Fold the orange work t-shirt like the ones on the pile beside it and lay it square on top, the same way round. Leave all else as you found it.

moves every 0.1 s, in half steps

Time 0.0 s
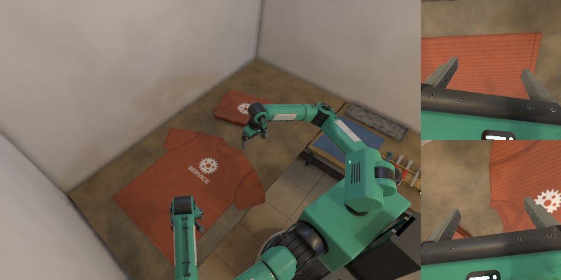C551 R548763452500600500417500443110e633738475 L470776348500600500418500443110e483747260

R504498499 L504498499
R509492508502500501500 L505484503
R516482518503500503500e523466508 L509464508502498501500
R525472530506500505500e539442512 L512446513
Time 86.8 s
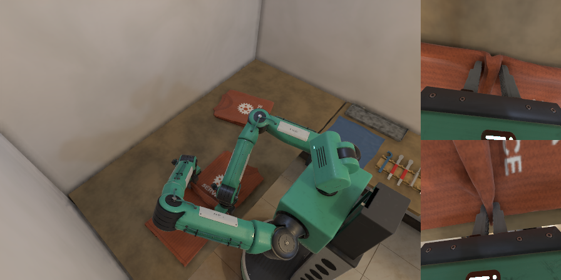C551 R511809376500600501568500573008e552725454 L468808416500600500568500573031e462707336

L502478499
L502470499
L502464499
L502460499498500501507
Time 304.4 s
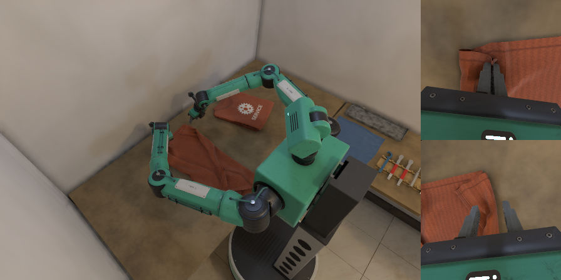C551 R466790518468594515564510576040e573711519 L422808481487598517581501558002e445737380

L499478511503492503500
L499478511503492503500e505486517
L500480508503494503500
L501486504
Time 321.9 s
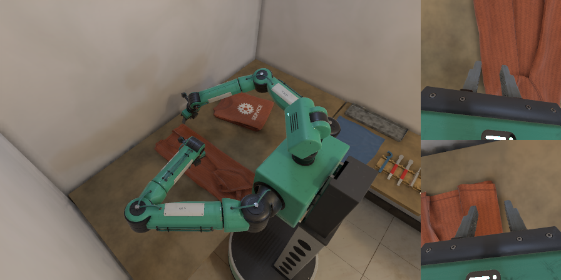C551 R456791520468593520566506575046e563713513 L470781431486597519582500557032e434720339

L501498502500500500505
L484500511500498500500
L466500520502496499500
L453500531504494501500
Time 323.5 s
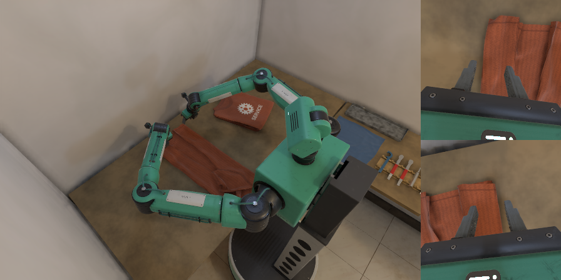C551 R456791520468593520566506575046e563713513 L424787466483595526572494569048e437725359

L459526543501496502500
L465522537501496502500
L472518531502496501503
L484510517
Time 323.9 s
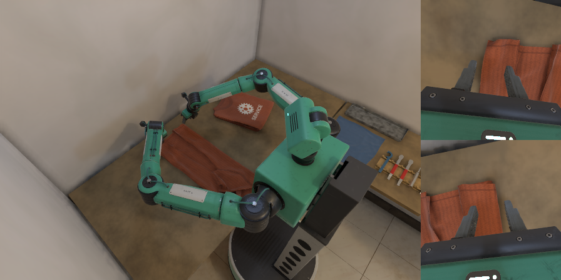C551 R456791520468593520566506575046e564713513 L416793475483595525570494571049e439728369

L497502505500500500497
hold
hold
hold
hold
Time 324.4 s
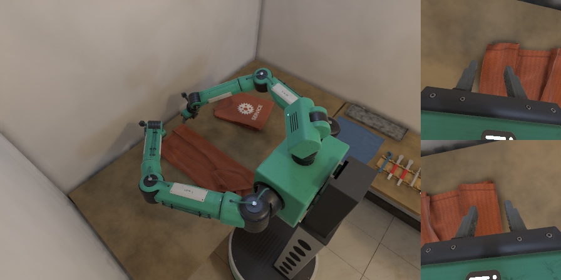C551 R456791520468593520566506575046e564713513 L415793475483595525570494571046e440728370

R497506503 L501506502
R491516505497500497503 L498514507500500500503
R487522506496500495500 L497520511498500499500
R486526508496500495495 L495522512498500499494
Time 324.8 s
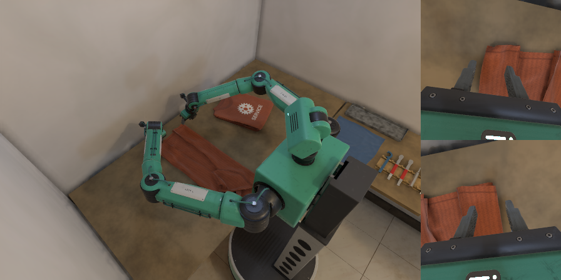C551 R454794521470594518566506575049e561716511 L414796477483595525570494571049e441730372

R488530508494500495500 L495526512
R490530507494500495500 L496528509499500498493
R492532507496500495500 L496528509
R491534505496500495500 L496528507
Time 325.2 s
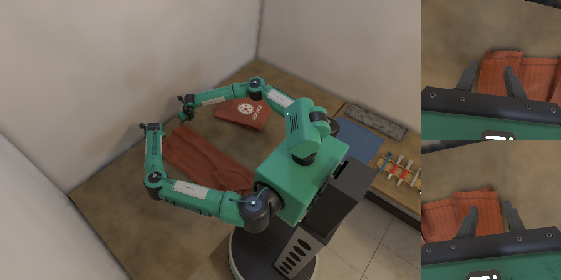C551 R451802523474596515566506575044e555723507 L413803479485596524570494571042e443734376

R493534504 L498528507498500501500
R493530504500500500503 L497526505
R497526505 L497522505
R499522502501500502491 L501518502500500500496
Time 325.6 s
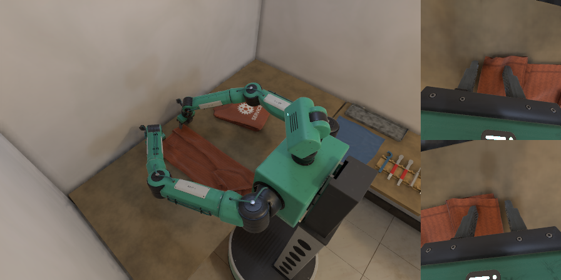C551 R449809524476596513566506575047e552729503 L412809481485596523570494571042e445737380

R500512500 L502510499
R499502498500500500495 L502504499500500500495
R499502498 L502504501
R499502498500500500494 L502504501500500500494
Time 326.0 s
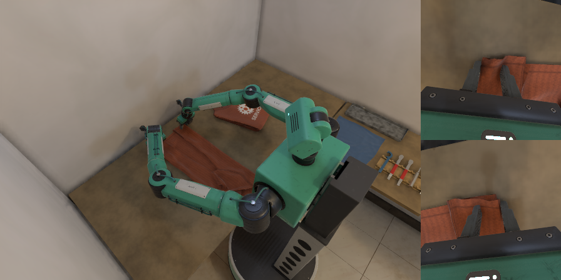C551 R449810524475596513566507575033e551730502 L412810481485596523570494571033e445738381

R499502496
R501502498500500500496 L504504499500500500495
R501502498
R501502498501500498494 L502504499499498502495
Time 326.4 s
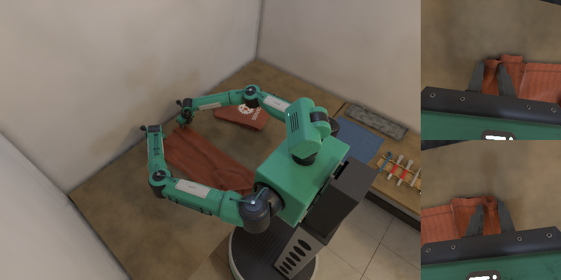C551 R448810523475596513566507575024e551730502 L412810482485596524570493571023e445738381

R501502496 L504504501
R501502498500500500495 L504504499498500501495
R499502498 L504504501
R501502498500500500496 L504504501500500500495
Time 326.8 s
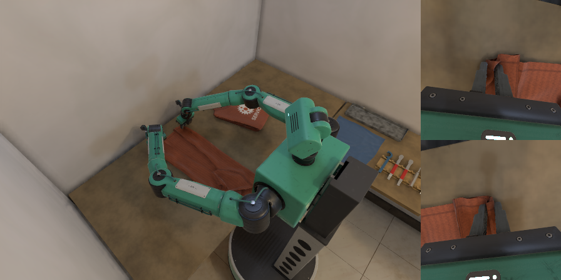C551 R448810523475596513566507575014e550730501 L413810482485596523570494571013e446738381

R501502496
R501504496500500500496 L502506499498500501497
R501504496 Le508498512
R501504496 L504504499
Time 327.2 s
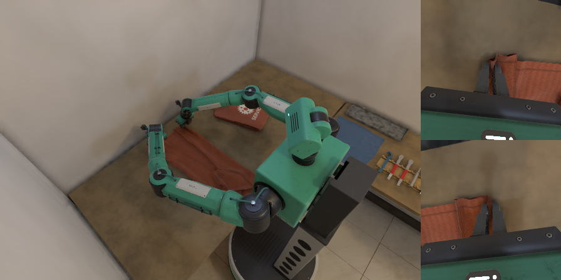C551 R447810523475596513566507575007e550730501 L413810483485596523570494571007e446738382

L504506501500500500500
R499504496
R501504496
R501502496 L504504499
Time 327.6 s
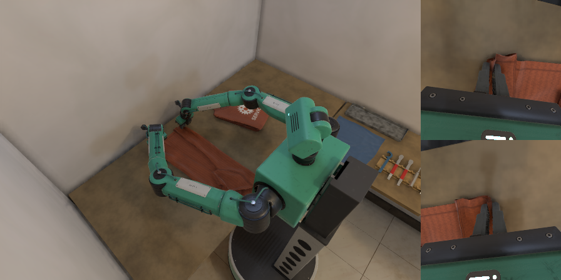C551 R447810522475596513566507575007e549730501 L413810483485596523570494571006e446737382

R505494494502500501500 L507496496502500501500
R510484491503498503500 L510486493505502503500
R515474487502498506500 L513476488505502503490
R515466487502500508500 L515468487507500504500
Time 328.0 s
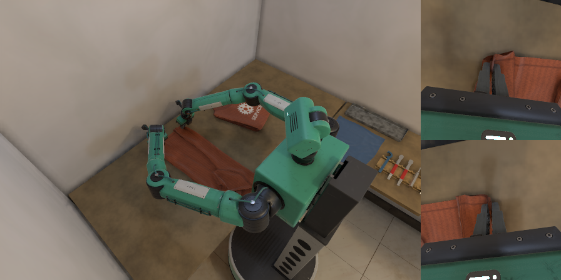C551 R448807521473595514565507576006e553727504 L415808482483595526571493571004e444736378

R517464487505500509500 L515464487507500504500
R515464487505498509500 L514466485507502504500
R511470488502498508500 L513470488507502502500
R510476491501500504500 L510476491505500503500
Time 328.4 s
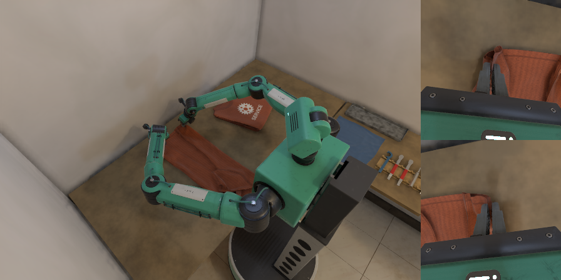C551 R451800518467593517564509576006e559720510 L417801479481593531571491570004e440733370

R507486496501500502500 L507486496502500501500
hold
hold
hold
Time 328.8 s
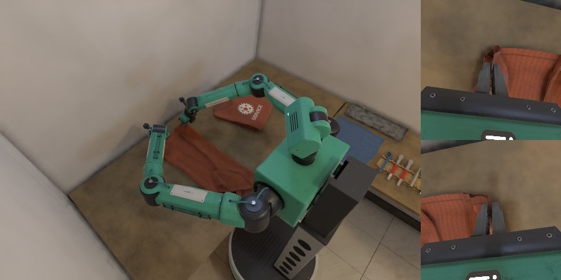C551 R451799518466592517564510576006e560719510 L418799479480593532571491570004e440732369

hold
hold
R503498497
hold
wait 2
